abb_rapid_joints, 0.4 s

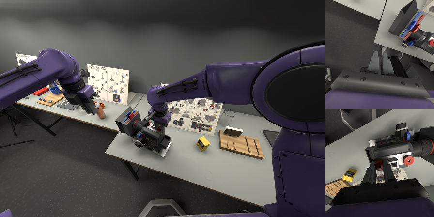R joints 150 -10 33 98 6 -60 88, 450 -4 1072, 0 0 -100, 53 85 0, 23. L joints 131 60 66 102 -27 -122 -110, 479 300 1185, 0 0 -100, -18 -98 0, 12. Torso joints 819. Base. Camera 131 -3 1537, 70 -3 -71, -4 -100 0
T_ROB_R: MoveAbsJ [149.8,-10.0,32.9,98.5,5.5,-60.2,88.2], vmax, fine, tool0;
T_ROB_R: g_MoveTo 23.1;
T_ROB_L: MoveAbsJ [130.8,60.3,66.4,101.5,-26.7,-121.7,-109.5], vmax, fine, tool0;
T_ROB_L: g_MoveTo 12.4;
Set_torso [818.7];
Set_base [0.0,0.0,0.0];

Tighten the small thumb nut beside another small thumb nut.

T_ROB_R: MoveAbsJ [150.7,-9.6,33.2,98.3,6.1,-61.5,88.5], vmax, fine, tool0;
T_ROB_R: g_MoveTo 38.1;
T_ROB_L: MoveAbsJ [130.8,60.3,66.4,101.6,-26.8,-121.7,-109.5], vmax, fine, tool0;
Set_base [-0.1,0.0,0.0];
